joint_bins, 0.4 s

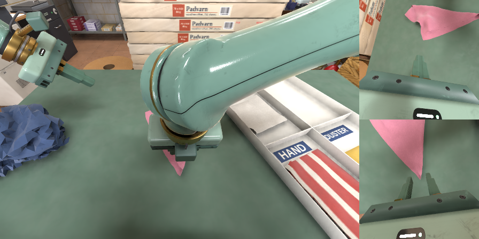R joints 130 13 -95 125 126 -98 140, 390 -7 922, 24 1 -97, 3 -100 0, 35. L joints 89 62 -52 103 132 -93 -29, 571 253 979, 28 -57 -77, -94 0 -34, 0. Torso joints 180. Base. Head 0 48. Camera 220 0 1210, 67 0 -74, 0 -100 0

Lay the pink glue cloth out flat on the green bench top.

127 150 129 138 129 125 113 81 129 127 128 128 128 128 129 0 128 128 128 128 128 128
